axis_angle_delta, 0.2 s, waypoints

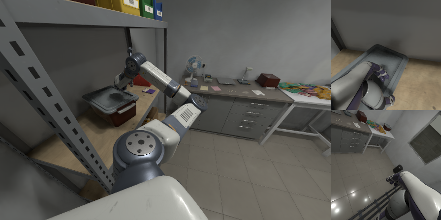R 450 38 371, 0 0 -100, 100 0 0, 96, tips 15 -12 123, 21 106 124, 4 106 125, -13 107 122, -28 104 102. L 73 747 185, 19 57 -80, 98 -14 13, 44, tips 15 -18 124, 23 -76 126, 6 -77 125, -10 -40 66, -21 -39 60. Base. Camera 80 82 464, 28 76 -59, 94 -34 0

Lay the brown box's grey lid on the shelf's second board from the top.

right position: 0.0 0.0 0.0
left position: -3.6 -0.6 -0.2; rotation: -0.65 -0.24 0.72 9.8; gripper: 4.4; thumb: 0.0 0.0 0.0; index: 0.0 0.0 0.0; middle: 0.0 0.0 0.0; ring: 0.0 0.0 0.0; little: 0.0 0.0 0.0
base: 0.0 0.0 0.0
